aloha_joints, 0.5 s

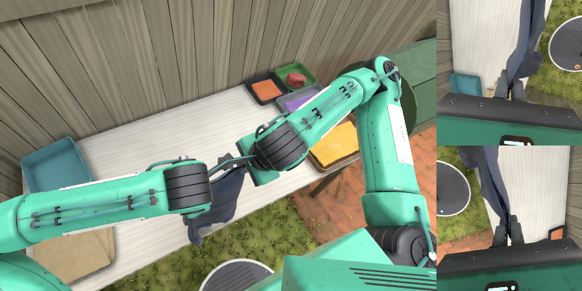R joints 104 33 -74 136 95 -99 13, 396 -79 518, 34 7 -94, 94 0 34, 7. L joints 105 31 -75 135 94 -98 13, 400 71 516, 35 -7 -94, -94 0 -35, 7. Torso joints 805. Base. Camera 180 113 1067, 47 -25 -85, -44 -90 2
[1.830, 0.548, -1.304, 2.351, 1.646, -1.714, 0.231, 0.06, 1.823, 0.571, -1.285, 2.365, 1.662, -1.722, 0.225, 0.06, 0.805, 0.000, 0.000, 0.000]

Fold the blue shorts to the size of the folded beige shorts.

[1.831, 0.549, -1.302, 2.354, 1.648, -1.715, 0.234, 0.07, 1.824, 0.568, -1.285, 2.369, 1.663, -1.722, 0.231, 0.07, 0.805, 0.000, 0.000, 0.000]
